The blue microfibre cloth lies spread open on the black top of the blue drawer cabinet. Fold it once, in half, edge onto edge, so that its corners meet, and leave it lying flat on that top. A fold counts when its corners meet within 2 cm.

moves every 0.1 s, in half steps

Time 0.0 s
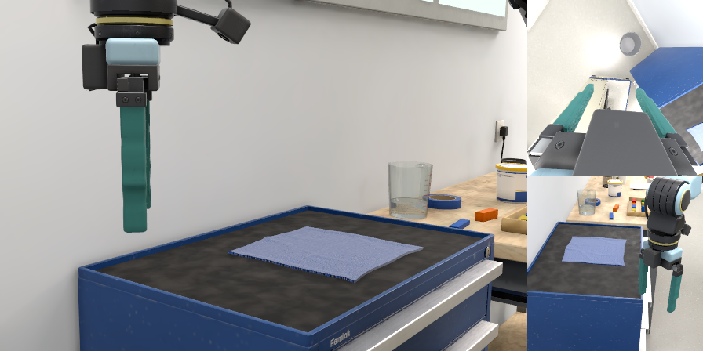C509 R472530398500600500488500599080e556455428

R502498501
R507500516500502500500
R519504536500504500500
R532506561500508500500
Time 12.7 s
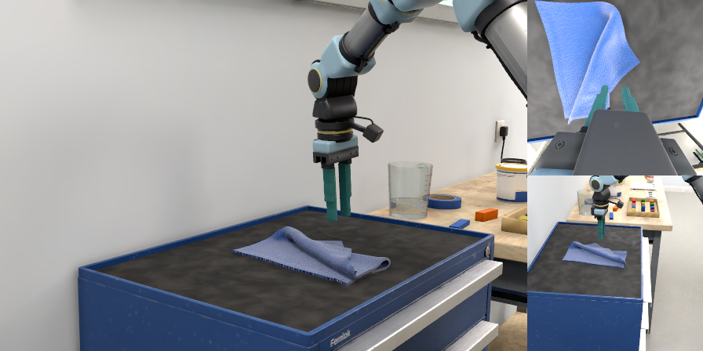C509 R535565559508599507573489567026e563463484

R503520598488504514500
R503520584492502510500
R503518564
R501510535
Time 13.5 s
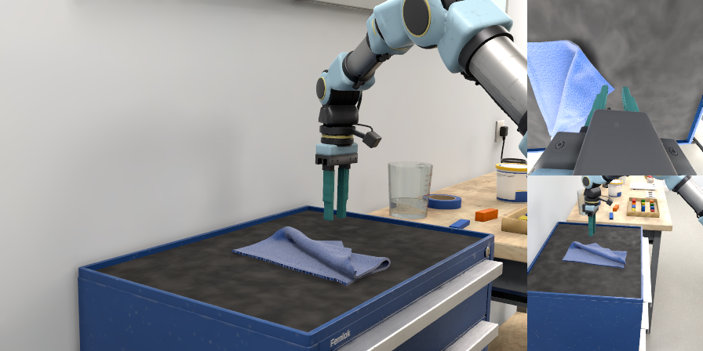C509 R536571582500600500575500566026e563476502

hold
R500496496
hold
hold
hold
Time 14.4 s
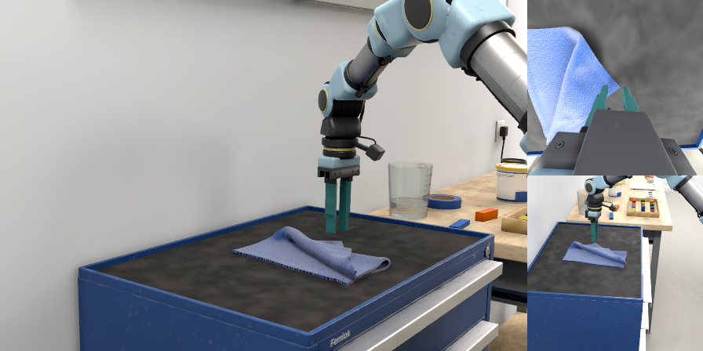C509 R536577577500600500573500568026e563474500

R502536492e489510503
R502520497
R501506498
R501502498500500500493
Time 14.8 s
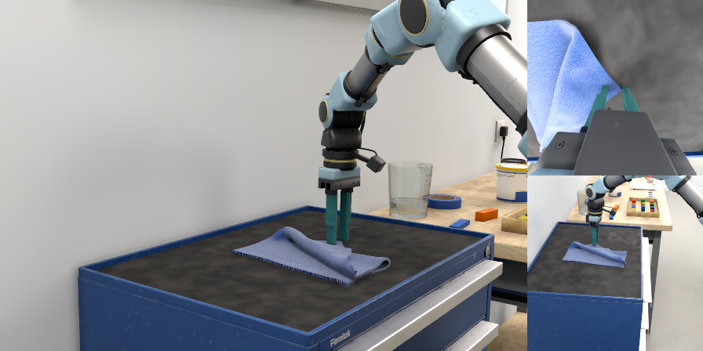C509 R537581576500600500573500569026e561476501

R497502496
R494502494500500500490
R495502493500500500496
R497500494500500500497
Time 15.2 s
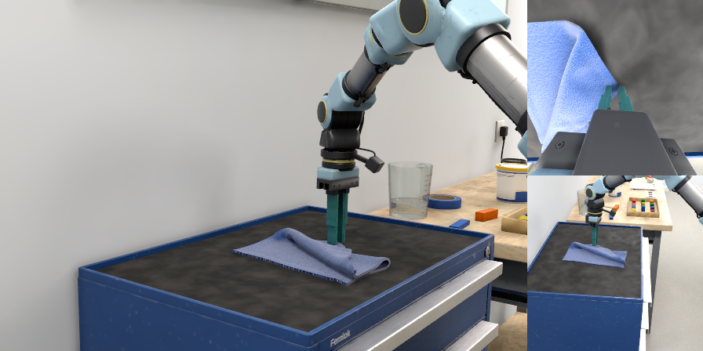C509 R536581576500600500573500569014e561475500

R494502494
R496502495500500500497
R496500495
R498498495
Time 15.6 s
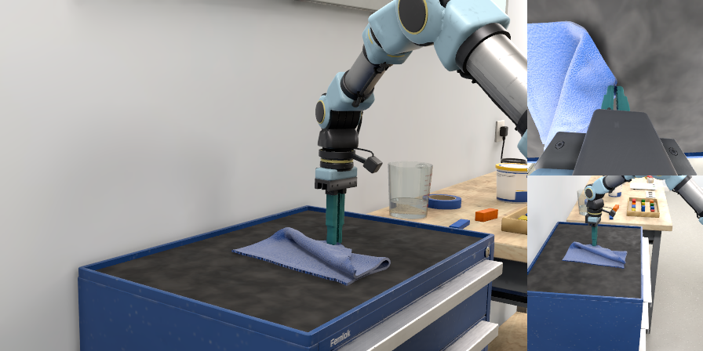C509 R535581575500600500573500569005e561475500

R498498495
R499496497
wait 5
R503500499
hold
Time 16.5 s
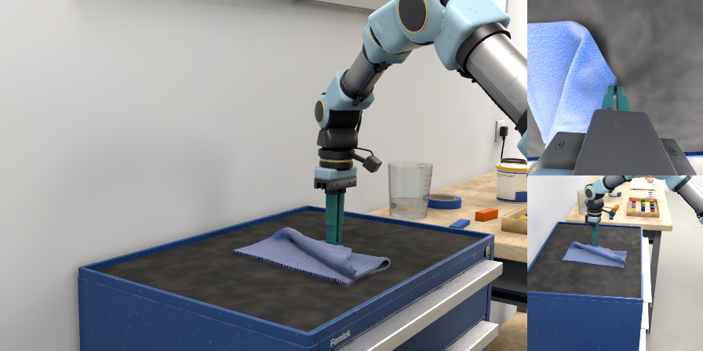C509 R535581574500600500573500569005e561475499

hold
hold
R498478499500508500500
R490456497500514500500
R477444492502518497500
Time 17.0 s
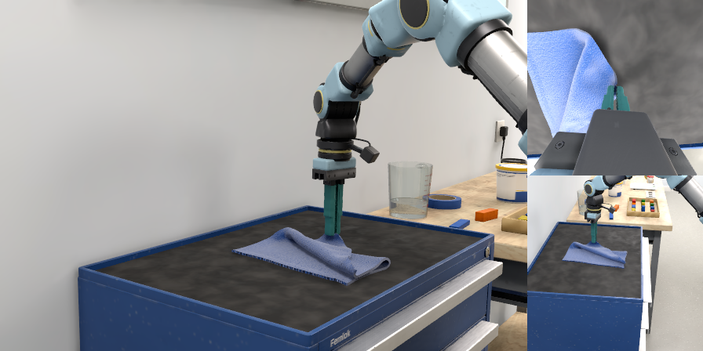C509 R533575574500600500577500563005e561474498

R465442485504522493500
R452446480508522486500
R445456479511522481500
R437468474513520477500
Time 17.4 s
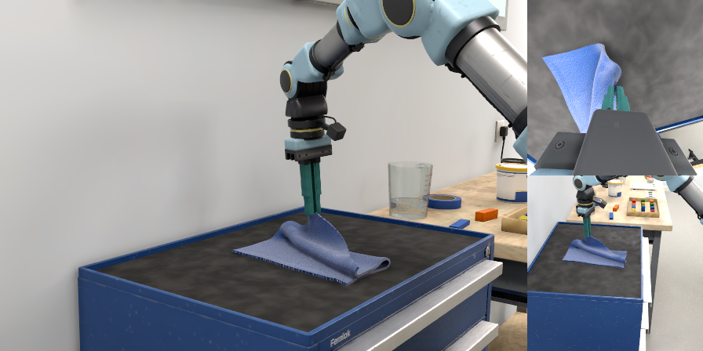C509 R522565570512599505586487549004e553473490

R435474473513520477500
R430484473513520477500
R430494473515520476500
R432504474517520477500
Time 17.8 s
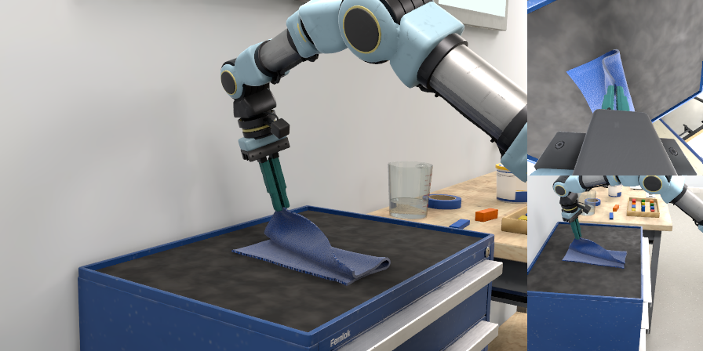C509 R507562564530595513588468534004e539481484

R437512477516518479500
R445520479518518480495
R455526482518518480500
R465528485517516482500
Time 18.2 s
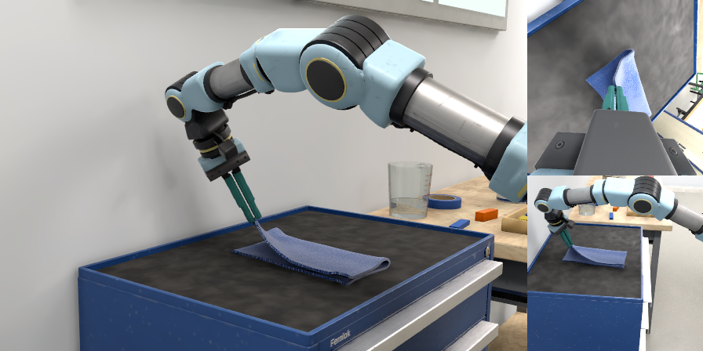C509 R495567560546587519586451516002e526495481

R478528490518514485500
R490524494516512488500
R495520497511510492500
R500512500505506496500
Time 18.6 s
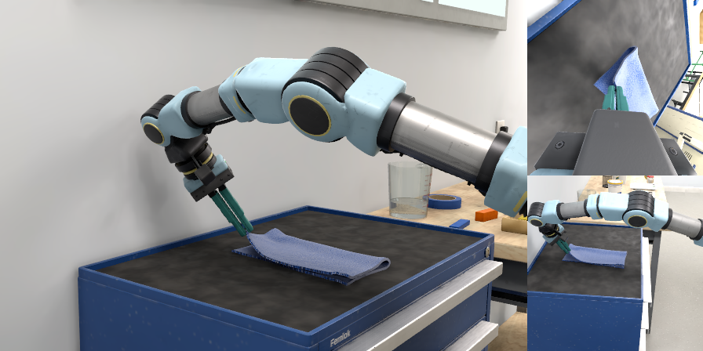C509 R493572559554581523582444504002e520506480

hold
hold
hold
R500498500
hold
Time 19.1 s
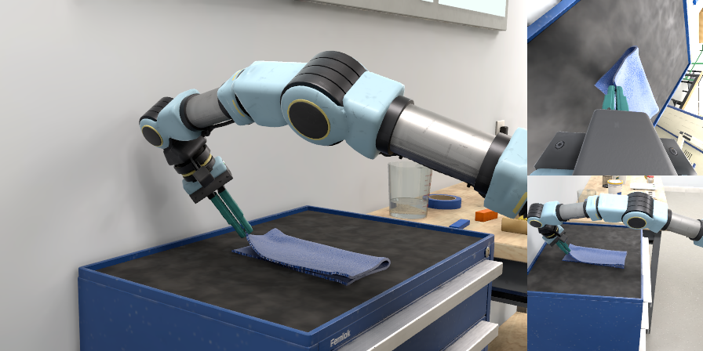C509 R493573559554581523582443504002e520507480

hold
R504518497501500498500
R505534498501500498510
R504526497501500498509
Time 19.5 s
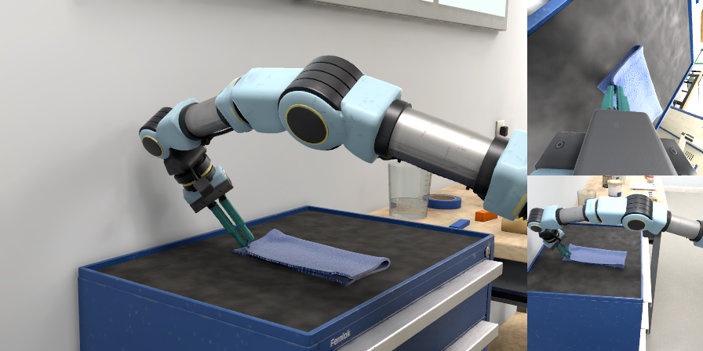C509 R493577559555580523582443504005e519509480

R498504499499500502519
R490490497494500510500
R485484498490500522514
R476476498488500530500
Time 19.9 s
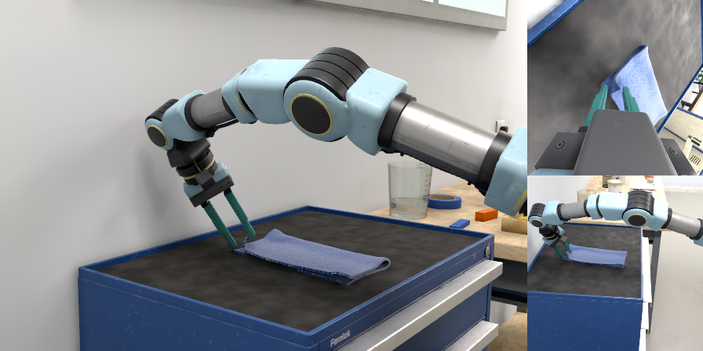C509 R491576559546587519587452506028e521506481

R471468495487500532500
R480464496489494524500
R496462495490486513506
R507458492490478510500
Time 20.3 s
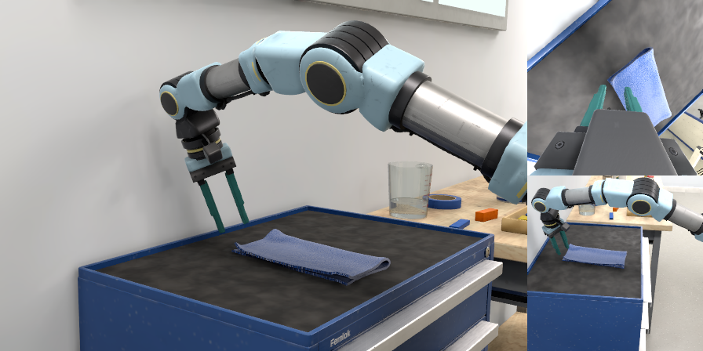C509 R487569558533593515593465514034e526497483

R513452489489474512510
R519450483490472515500
R523454479489470512511
R529458473489470512500
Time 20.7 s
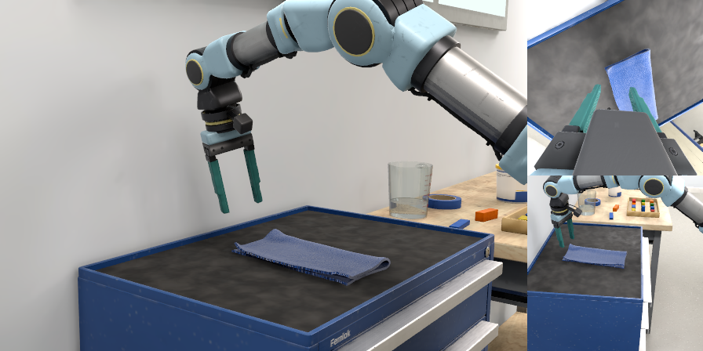C509 R491559555521597512590476536053e535482479

R535464467489472512511
R543466460488472514500e557430472
R548472456488472514511
R552476451489472512500
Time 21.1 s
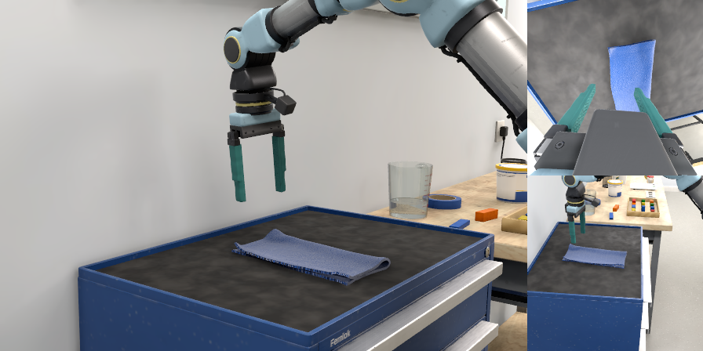C509 R500552545507600506581490558074e547467473

R556480449489472512507
R552486451490476510500
R543490460492482507500
R524494477494490503500
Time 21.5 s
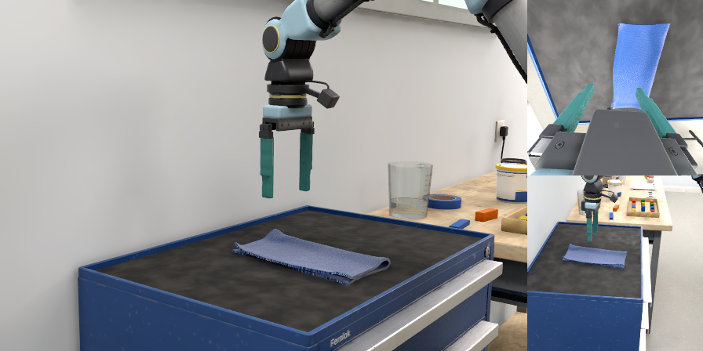C509 R510550536500600501571499571080e561456468

R509496491
R501500498
hold
hold
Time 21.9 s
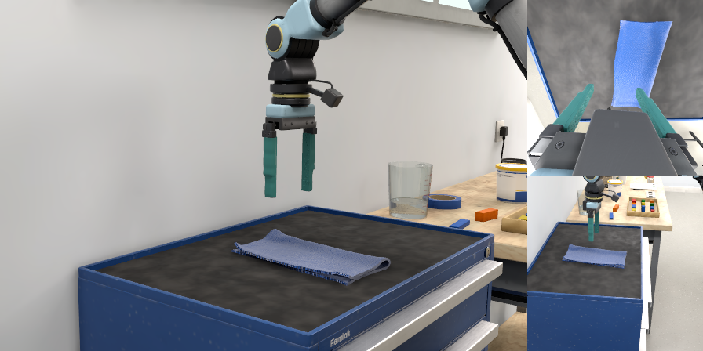C509 R511550535500600500570500571080e562456468

hold
hold
hold
hold
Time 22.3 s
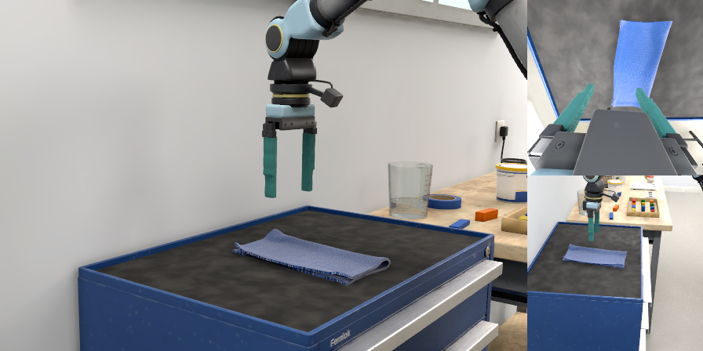C509 R511550535500600500570500571080e562456468

done
